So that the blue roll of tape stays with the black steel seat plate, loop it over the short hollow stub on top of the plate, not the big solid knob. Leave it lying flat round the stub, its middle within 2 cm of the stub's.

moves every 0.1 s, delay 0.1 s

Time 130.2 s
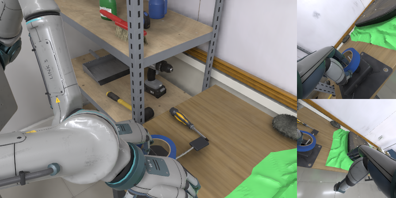C538 R504611316500600501596500527093t515490622i521603619m504605623r487605619l472601598e407542266 L492641365519597516410524464013t516468620i523441622m505441622r492472564l483469557e434533396

hold
L500500500
L500506500t500476489i499511497m501513494
L500517500
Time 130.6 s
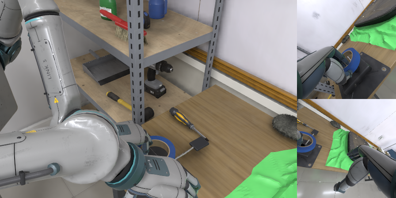C538 R504610316500600501596499527093t515490622i521603619m504605623r487605619l472601598e407542266 L492641365519597516410523464013t516468620i523441622m505441622r492472564l483469557e434533396

L499524499501500501500e512515491
L498526499e519518497
L499523500500500501500e518517499
L500519501e515515500
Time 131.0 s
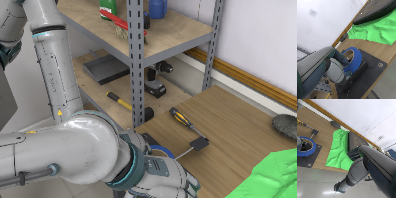C538 R504610316500600501596499527093t515490622i521603619m504605623r487605619l472601598e407542266 L492651365517597517409522464012t514469620i524443622m508440622r492472564l483469557e440540393

L500514500t504475488i498509497e513513503
L500511500500500500500e511511504
L500507500e507507503
hold
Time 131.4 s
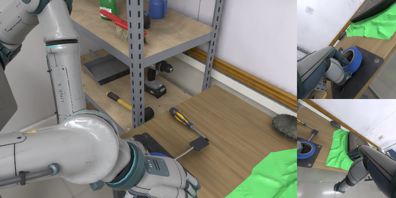C538 R504611316500600501596499527093t515490622i521603619m504605623r487605619l472601598e407542266 L492657365517597517409522464012t514469620i523443622m508440622r492472564l483469557e445545395

hold
Lt503481493i499506498m498511495l501500500
Lt501493498i500502499m499504498r500500499l501500500
Lt500501500i500499500m500499500r500500501l500500501
